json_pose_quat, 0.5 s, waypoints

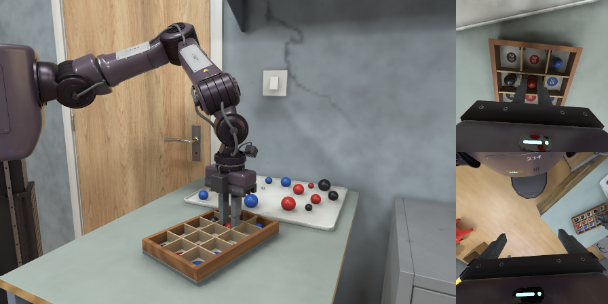R 307 17 470, 0 0 -100, 0 100 0, 110. L 422 515 39, 0 0 -100, 92 39 0, 21. Base. Camera 1013 221 336, -88 43 -21, 44 90 1
{"right": {"position": [0.307, 0.017, 0.470], "rotation": [0.001, 0.000, -1.000, 0.000], "gripper": 0.110}, "left": {"position": [0.422, 0.515, 0.039], "rotation": [0.002, -0.551, -0.835, 0.000], "gripper": 0.021}, "base": [0.000, 0.000, 0.000]}

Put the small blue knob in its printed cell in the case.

{"left": {"position": [0.407, 0.530, 0.076], "rotation": [-0.006, -0.618, -0.786, 0.004], "gripper": 0.037}}
